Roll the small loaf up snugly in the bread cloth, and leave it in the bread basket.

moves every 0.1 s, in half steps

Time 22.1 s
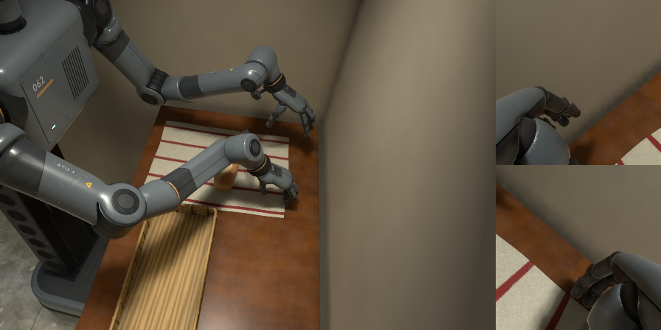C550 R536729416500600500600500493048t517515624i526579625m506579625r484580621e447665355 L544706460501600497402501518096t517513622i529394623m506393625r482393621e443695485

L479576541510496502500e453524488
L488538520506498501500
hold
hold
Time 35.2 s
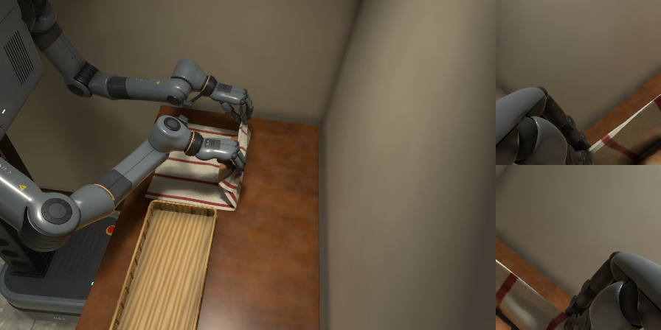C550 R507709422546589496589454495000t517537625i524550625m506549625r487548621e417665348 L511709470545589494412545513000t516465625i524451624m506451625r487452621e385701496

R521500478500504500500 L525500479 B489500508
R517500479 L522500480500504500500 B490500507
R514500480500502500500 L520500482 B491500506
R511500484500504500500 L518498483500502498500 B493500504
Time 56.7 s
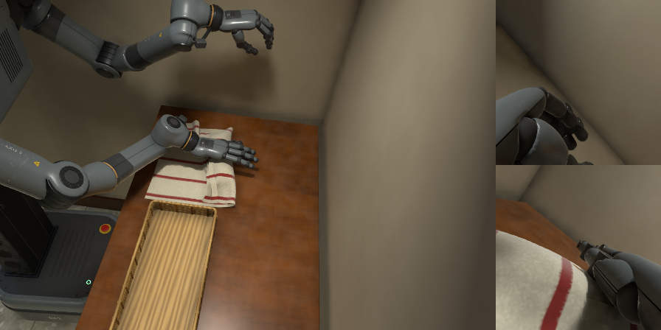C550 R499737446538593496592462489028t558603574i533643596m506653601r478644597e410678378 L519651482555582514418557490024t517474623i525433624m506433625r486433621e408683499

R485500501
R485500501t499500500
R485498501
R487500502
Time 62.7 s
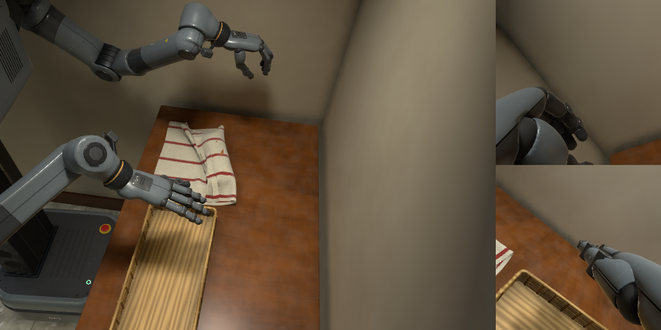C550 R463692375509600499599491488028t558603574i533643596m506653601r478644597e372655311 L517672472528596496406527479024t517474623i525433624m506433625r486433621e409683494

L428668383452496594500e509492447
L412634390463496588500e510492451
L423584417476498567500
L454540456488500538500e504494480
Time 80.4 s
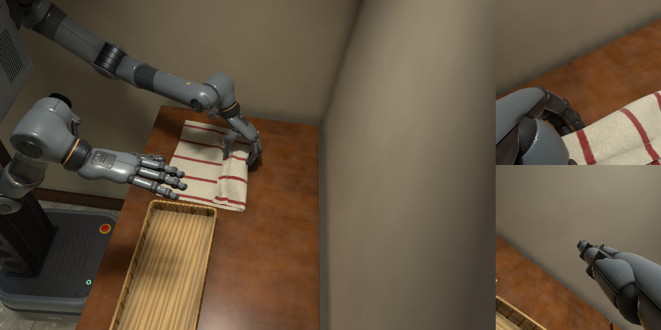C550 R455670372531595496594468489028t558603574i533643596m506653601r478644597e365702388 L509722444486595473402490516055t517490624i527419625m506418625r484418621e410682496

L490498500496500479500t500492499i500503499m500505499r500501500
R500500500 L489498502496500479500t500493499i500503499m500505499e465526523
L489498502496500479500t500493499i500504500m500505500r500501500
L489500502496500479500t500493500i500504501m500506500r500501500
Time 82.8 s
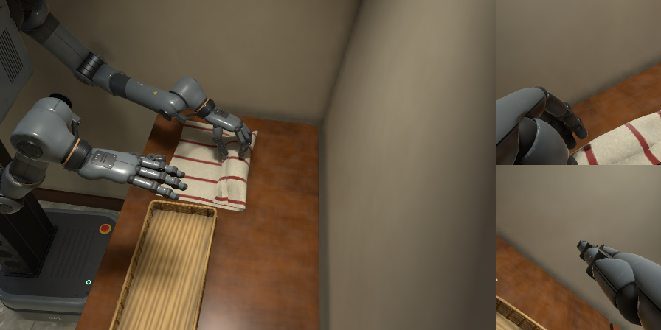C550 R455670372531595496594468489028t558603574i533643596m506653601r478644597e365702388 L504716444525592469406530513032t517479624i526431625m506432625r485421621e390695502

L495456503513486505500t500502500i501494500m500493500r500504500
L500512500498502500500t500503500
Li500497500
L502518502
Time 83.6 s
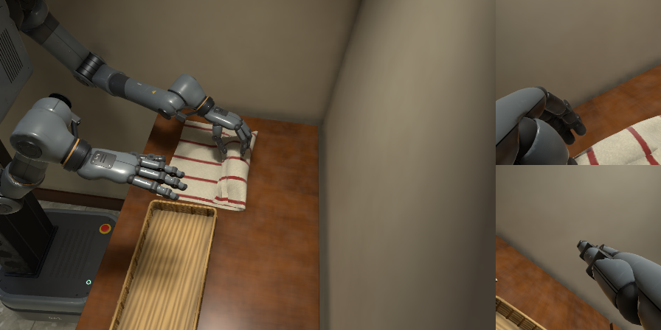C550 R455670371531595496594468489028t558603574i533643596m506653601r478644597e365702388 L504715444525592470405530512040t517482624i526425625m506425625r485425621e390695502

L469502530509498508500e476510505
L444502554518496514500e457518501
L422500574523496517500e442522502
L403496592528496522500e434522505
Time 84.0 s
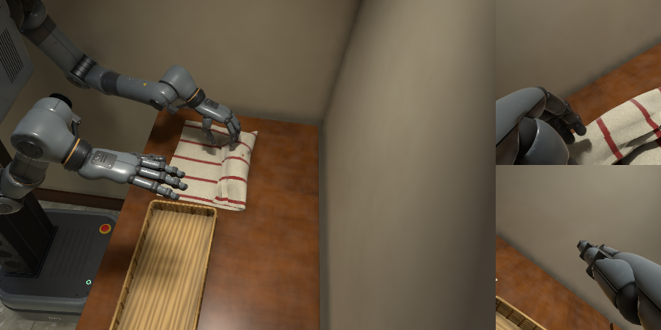C550 R455670372531595496594469489028t558603574i533643596m506653601r478644597e365702388 L493715455518597481403520513040t517482624i526425625m506425625r485425621e381698503

L396494599527494526500e434518505
L401492592523496525500e442512504
L420492571518498520500e457508501
L450494543514498513500
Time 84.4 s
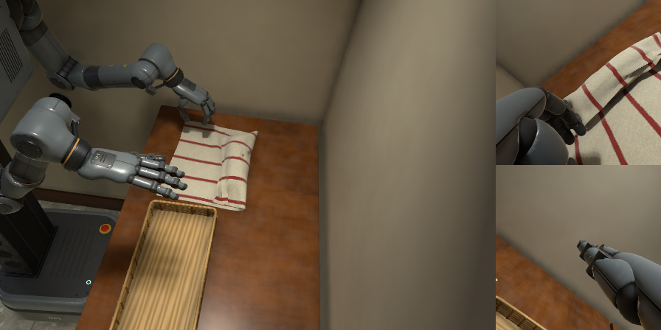C550 R455670372531595496594468489028t558603574i533643596m506653601r478644597e365702388 L472714475503600498401503512040t517482624i526425625m506425625r485425621e368701504

L480496516
hold
hold
hold
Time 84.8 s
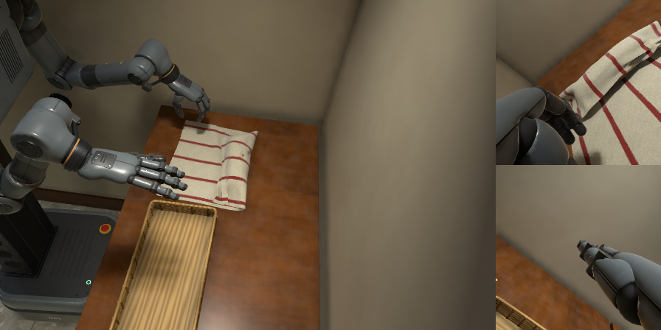C550 R455670372531595496594468489028t558603574i533643596m506653601r478644597e366702388 L470713477500600501401500511040t517482624i526425625m506425625r485425621e367702504

hold
Rt512491505i499495506m500497503r500499501
Rt523464522i498486514m500486512r501493507
Rt512434540i497471523m500475518r502484514
Rt475413545i497471520m500464518r502478517
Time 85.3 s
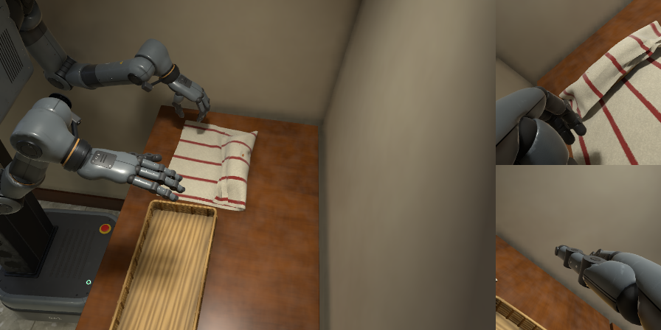C550 R455670372531595496594468489045t579572594i532629610m506639613r479637604e365702388 L470713477500600501401500511040t517482624i526425625m506425625r485425621e367702504

Rt441417529m500473512r502476515
Rt449449511i499489505m500481505r502482509
Rt472471498m500491502r501485506
Rt487489497r501492503
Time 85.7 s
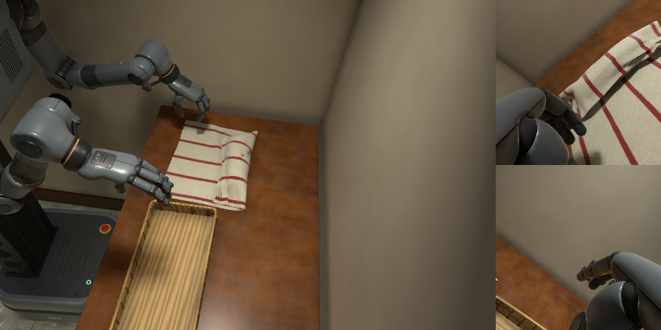C550 R455670372531595496594468489096t526495624i529608623m506611624r481613619e365702388 L470713477500600501401500511040t517482624i526425625m506425625r485425621e367702504

Rt493494498
Rm500499500
hold
R503498505
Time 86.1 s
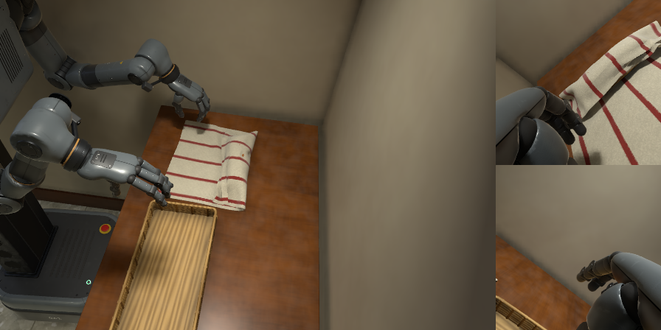C550 R455670372531595496594468489096t517487622i529607623m506607625r482607621e366702388 L470713477500600501401500511040t517482624i526425625m506425625r485425621e367702504

R513494525502496498500e506500491
R529488559505488495500e515500477
R539486598509482496500e528498463
R542490631511476498500e541494451
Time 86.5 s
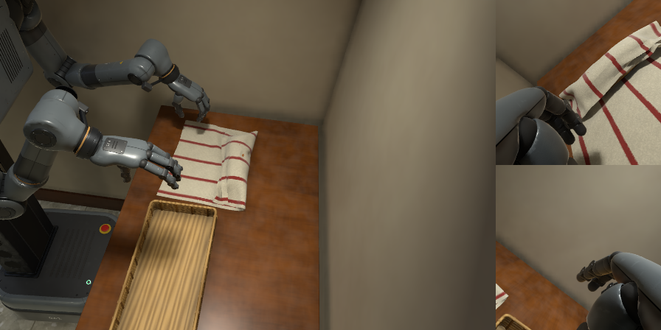C550 R460668384534594502594467495096t517487622i529607623m506607625r482607621e369702384 L469713477500600501401500511040t517482624i526425625m506425625r485425621e367701504

R538504655512474502500e547490440
R525526668511474508500e555482432
R509558663507478516500e558474426
R496590640501486523500e556468424
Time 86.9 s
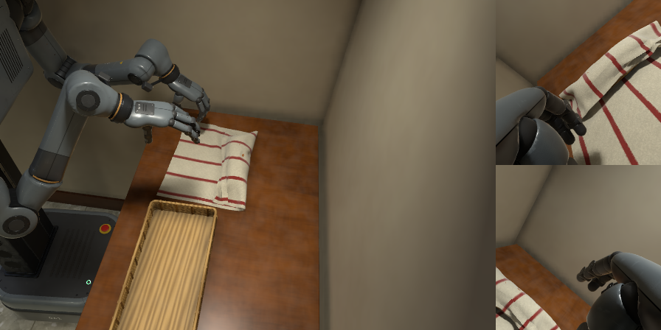C550 R466674419526596512596472510096t517487622i529607623m506607625r482607621e381698370 L470713477500600501401500511040t517482624i526425625m506425625r485425621e367701504

R487614602497494526500e554462425
R484628558492504527500e547458430
R488630520489512524500e540456435
R491614492490516520500e532458445
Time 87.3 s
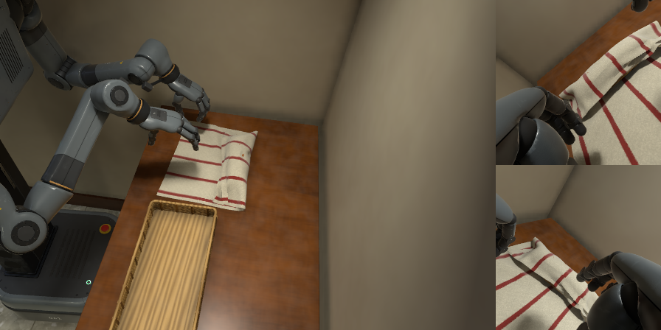C550 R462700433508599506599491509096t517487622i529607623m506607625r482607621e392689356 L470713477500600501401500511040t517482624i526425625m506425625r485425621e367701504

R495590476491516514500e523466458
R499560475492512509500e514476472
R499530485497506505500
hold
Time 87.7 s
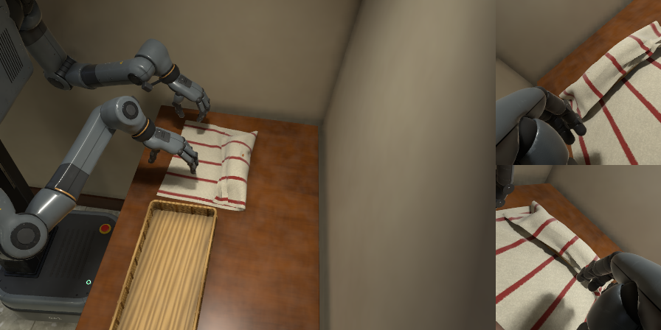C550 R462714428501600500600499500096t517487622i529607623m506607625r482607621e395684349 L470713477500600501401500511040t517482624i526425625m506425625r485425621e367701504

hold
hold
hold
R502506500t500505502i499490502m500495500r501494500 L500508498t500501500i500499500m500499500r500499500
R502514500t500510502i498484502m500489500r501489500 L500516498
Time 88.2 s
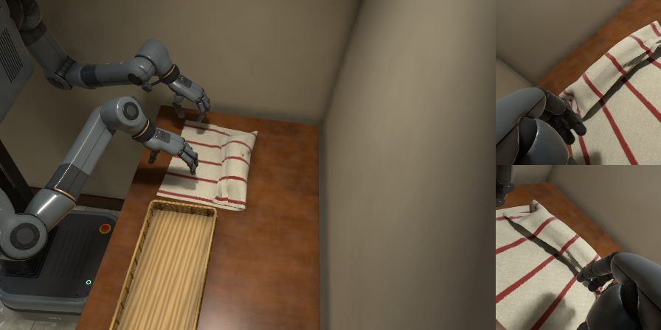C550 R462714429500600500600500500096t517488622i529604624m506606625r482606621e395684349 L470714477500600501401500511041t517482624i526425625m506425625r485425621e367701504

R500520500t500512501i499485501m500488500r501488500 L500520498r500499500
R498522500t500512501i499489500m500488500r501488500 L500522498
R500526498i499489500m500488500r501488500e499500496 L500524498
R502528498i499489500m500488500r501488500 L501526496
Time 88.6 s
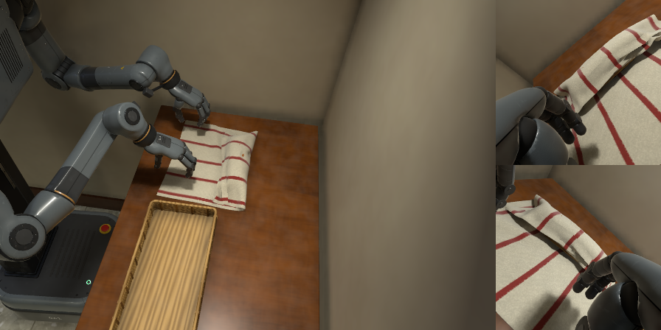C550 R462719429500600500600500500069t517503625i527586625m506590625r484590621e394685349 L470719476500600501401500511042t517482624i526424625m506424625r485424621e365702504

R502528498t499503498i499490500m500488500r501488500 L501528496
R502530500t499507499i500495500m500490500r500495500 L501528496
R500530500t500509500i500497500m500495500r500495500 L501530496
R500528502t500511500m500497500r500496500 L501528496
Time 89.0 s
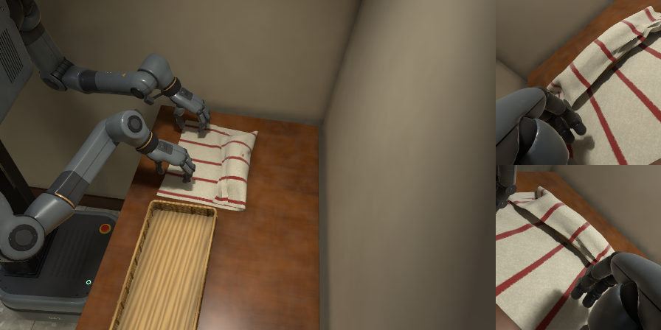C550 R462726428500600500600500500052t517509624i526577625m506578625r484580621e393686349 L470725475500600501401500511042t517482624i526424625m506424625r485424621e364702503

R502526500t500501500i500497500 L500526498
R502524498t500504499i500496499m500496499 L502524500
R500522498i500500499m500499500 L500520500
R500518500t500503500i500500499 L500516498
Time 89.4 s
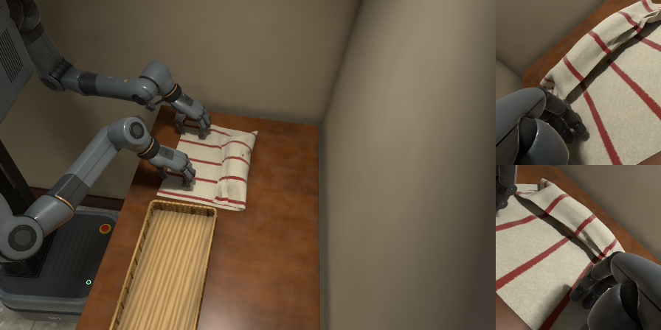C550 R462731428500600500600500500043t517515623i526573624m506575624r485576621e391687350 L470730475500600501401500511042t517482624i526424625m506424625r485424621e363702503

Rt500506500i500499500m500499500 L500510498
Rt500502500i500501501m500501500
Ri500502501 L500502500498500502500
R500502498
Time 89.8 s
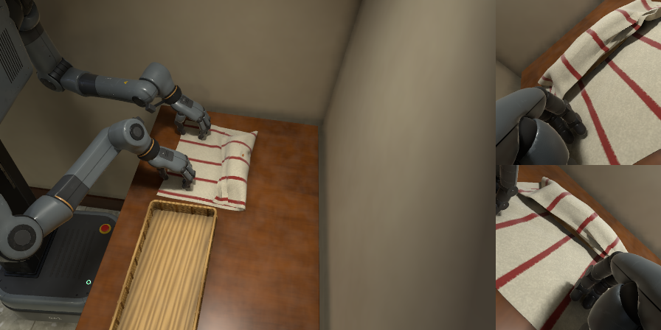C550 R462732428500600500600500500041t517518623i526575625m506576624r485576621e391687350 L470731475500600500401500511042t517482624i526424625m506424625r485424621e363702503

L500502500500500500500
hold
Rt500500501
Ri500502500
R500504500
R500506500 L500504500
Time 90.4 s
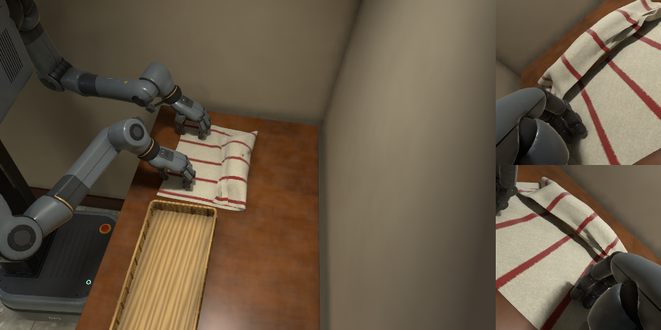C550 R462732428500600500600500500042t517518624i526577625m506576624r485576621e391687350 L470731475500600500401500511042t517482624i526424625m506424625r485424621e362702503

Rt500499500i500499500 L500506500
Ri500499500 Lm500499500
hold
hold
Rt499498500
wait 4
Rt500505500i500495500m500495500r500495500 L500506500t500495500i500505500m500505500r500505500
hold
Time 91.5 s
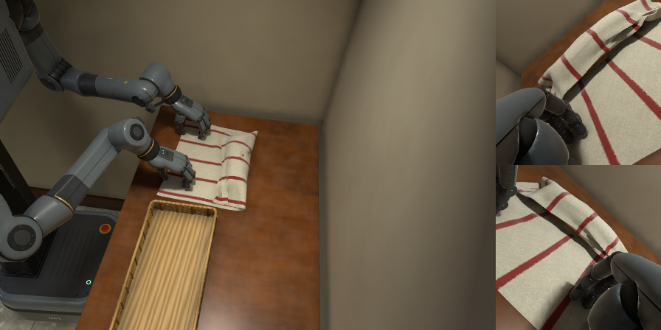C550 R462732428500600500600500500039t517519624i526574625m506574624r485574621e391687350 L470731475500600500401500511039t517481624i526426625m506426625r485426621e362702503

Ri500495500m500495500r500495500 L500508500i500505500m500505500r500505500
R500506498498500500500t500505500i499495500m500495500r500495500 Lt500495500i500505500m500505500r500505500
Rt500505500i499494500m500495500r500495500 Li500505500m500505500r500505500
R502508500t500505500i499494500m500495500r500495500 Lt501495500i499505500m500505500r500505500
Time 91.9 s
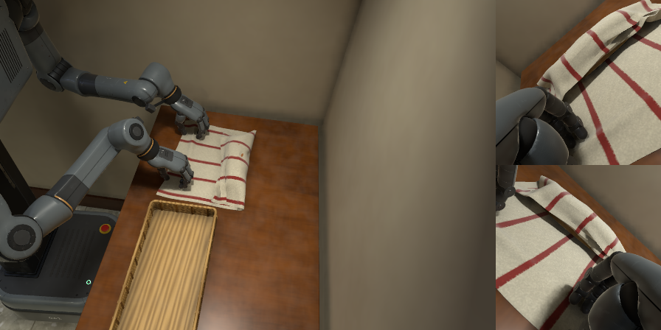C550 R462732428500600500600500500030t517522624i525569625m506568624r486567621e391687350 L470731475500600500401500511030t516478624i526431625m506432625r486433621e362702503

Rt500506500i499494500m500495500r500495500 L502506500t501495500i499506500m500505500r500505500
Rt500506499i499493499m500495500r500495500 Lt501494500i499506500m500505500r500505500
R500508498t501507499i499493499m500495500r500495500 Lt500495500i499506500m500505500r500505500
R500506498t501507499i499493499m500495500r500495500 L500508502t500495500i499507500m500505500r500505500
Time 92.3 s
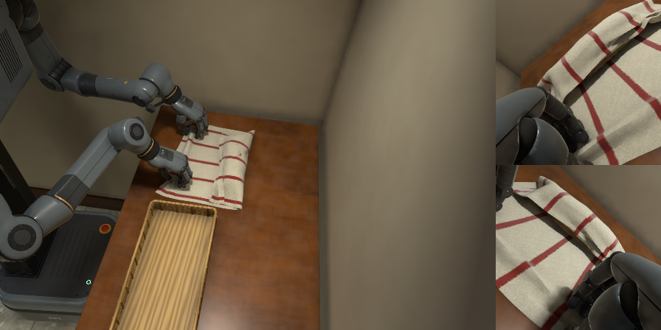C550 R462732428501600500600499500018t517528623i525562625m506562625r486561621e391687350 L470731474500600500401500511019t517472624i525437625m506438625r486439621e363702503

Rm500495500r500495500 L500508502t500494500i499507500m500505500r500505500
Rt500504500i500495500m500495500r500495500 Lt500494500i499507500m500505500r500505500
R500506500t500503500i500495500m500495500r500495500 Lt500494500i499508499m500505500r500505500
R500508500t500503500i499494500m500495500r500495500 Lt500494500i499508499m500505500r500505500
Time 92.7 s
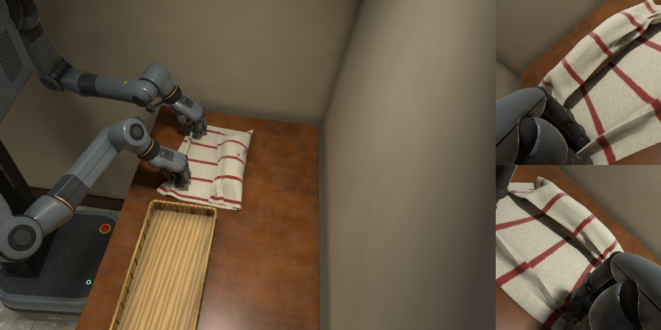C550 R462732428501600500600499500008t517533623i524558625m506555625r487555621e391687350 L470731474500600500401500511006t516466624i524445625m506444625r487445621e363702503

Rt500504500i499493499m500495500r500495500 Lt500494500i499508499m500506500r500506500
Rt500504500i499493499m500495500r500495500 L500506502t500493500i499507499m500506500r501506500
Rt500504500i499493499m500494500r500495500 Lt500493500m500506500r500505500
Rt500505500 Lt500495499i500503499m500501499
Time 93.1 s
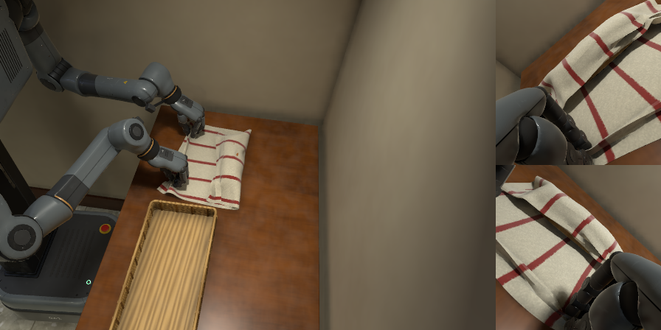C550 R462732428501600500600499500000t517535624i524552625m506550625r487549621e391687350 L470731474500600500401500511000t517464625i524449625m506450626r487451621e363702503

Rt500506500i500495499 Lt501490497i499506498m500503498
Rt500504499i500497499m500498499 Lt501485495i499509497m500505498
Rt500508497i499494498m500496498r500499500 Lt501484495i499509497
Rt501513496i499491497m500495497
Lm500504498
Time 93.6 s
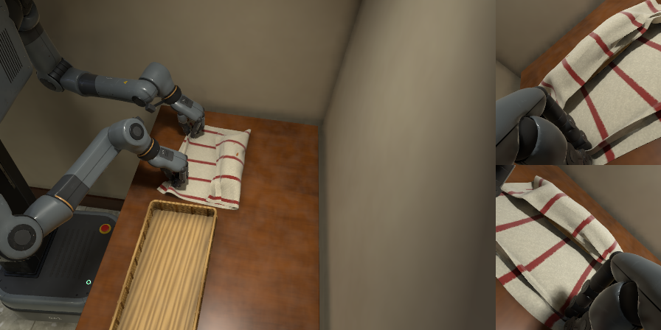C550 R462732428501600500600499500000t517535624i524550625m506549625r487547621e391687350 L470731474500600500401500511000t517463625i524449625m506451625r487452621e363702503

Rt501515496i499491497m500494498 Lt502482494i499510496
R500500498t502521493i499488495m500493497 L502500502t503476491i499514494m500506497
R502490500t502524491i499486494m500492496 L504492501t503473489i499515493m500507496
R506480501i499486494 L506482499
R508474502 L504474499
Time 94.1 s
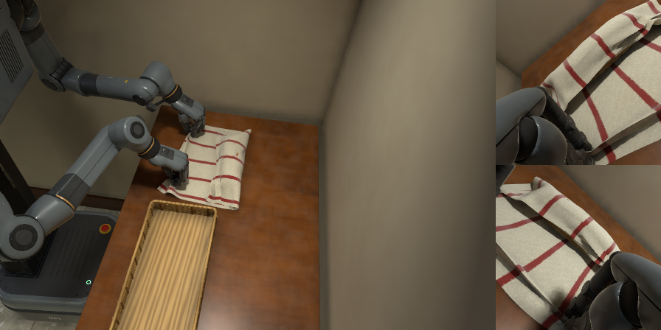C550 R463730428500600499600500500000t517535624i524549624m506549625r487547621e392687350 L471730474499600500401499511000t517464625i524450625m506452625r487452621e364702503

R508472500502500500500 L505472497
R508470500 L507472497502500500500
R510470500 L511474498
R512472500500500502500 L513472498
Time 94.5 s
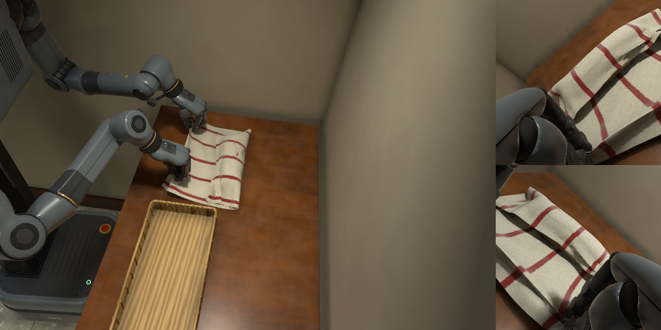C550 R465724428500600500600500500000t517535624i524549624m506548625r487547621e394685350 L472724474499600501401499511000t516464625i524450624m506452625r487452621e367702503

R516470499 L515470499500500502500
R519468498500500502500 L515470499
R523468497499500504500m500493496 L519470498500500502500
R523468497e524482503 L523470497501500504500
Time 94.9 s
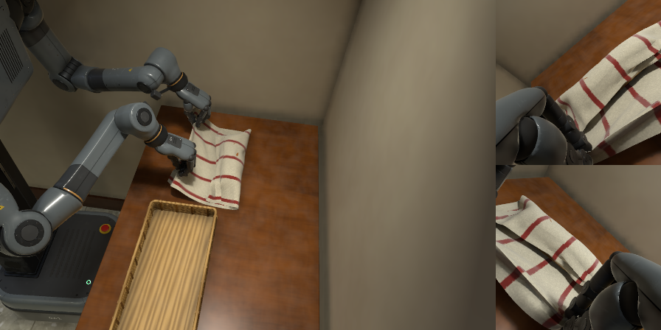C550 R469717428498600500600502500000t517535624i524549624m506548625r487547621e397683351 L476717474498600501401498511000t516464625i524450624m506452625r487452621e373701502

R527468497500500502500 L525470497
R527470495499500504500 L527472495499500504500
R529472496501500504500 L529472496
R531472496 L529474496502500502500
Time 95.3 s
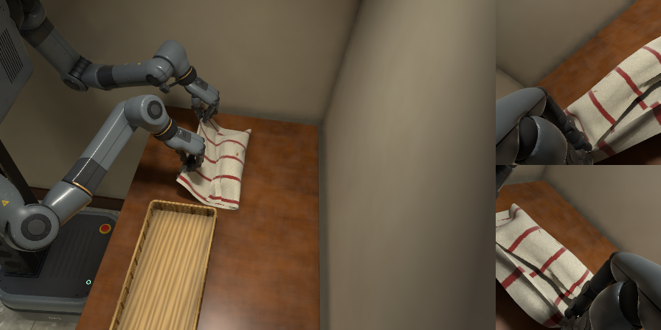C550 R475710427495600500600505500000t517536624i524549624m506548625r487547621e402680353 L482711473495600501401495511000t516464625i524450624m506452625r487452621e382699501

R533476497500500502500 L531476496502500502500
R536476495500500502500 L531476496502500502500
R536484495499500504500 L531482496500500502500
R535488497 L533488497500500502500
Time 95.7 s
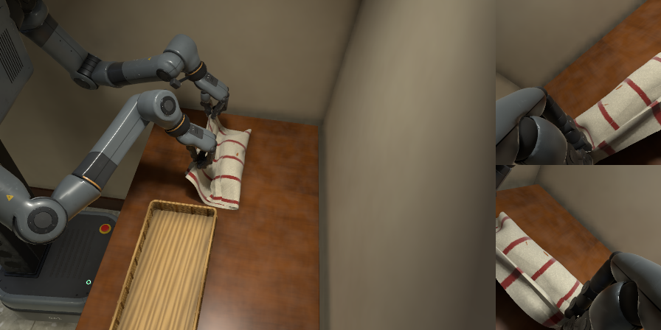C550 R482706426493600500600507500000t517536624i524549624m506548625r487547621e407676355 L488706472493600501401493511000t516464625i524450625m506452625r487452621e390695499

R535490497502500502500 L533492497500500502500
R534492495502500502500 L531494496502500502500
R532494494 L529496496502500502500
R529496496500500502500 L527496497500500502500
